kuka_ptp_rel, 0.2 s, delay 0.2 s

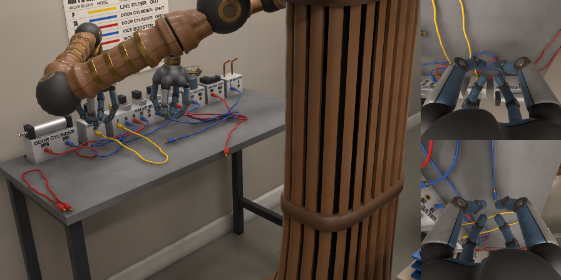R joints 25 79 -103 105 75 -73 -41, 598 46 108, 3 12 -99, -56 82 8, 33, tips 0 -26 179, 26 0 179, 0 26 179, -26 0 179. L joints 60 66 -88 109 65 -98 1, 649 307 148, 5 0 -100, -71 70 -3, 33, tips 0 26 179, 26 0 179, 0 -27 179, -27 0 179. Torso joints 384. Base. Camera -836 1109 766, 69 -60 -40, -67 -74 -4

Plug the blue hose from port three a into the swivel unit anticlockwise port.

R: PTP_REL {A1 0.02, A2 -0.11, A3 0.00, A4 0.12, A5 0.12, A6 0.17, A7 -1.07}
R: GRIP(32.9)
L: GRIP(33.2)
